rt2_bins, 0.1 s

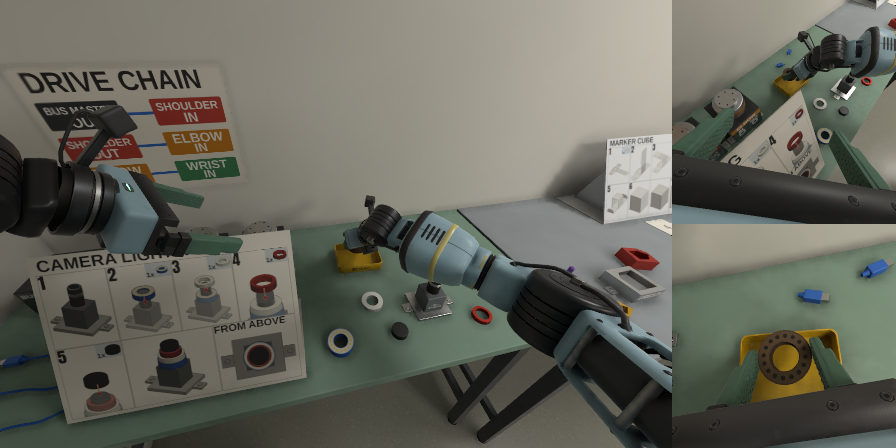R 711 -86 62, 62 15 -77, 24 -97 1, 58. L 456 167 336, 59 -51 -63, -73 -67 -14, 110. Base. Camera 162 -3 547, 80 -3 -60, -4 -100 0

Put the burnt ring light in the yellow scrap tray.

0 125 128 122 128 128 128 142 128 128 128 128 128 128 0 128 128 128
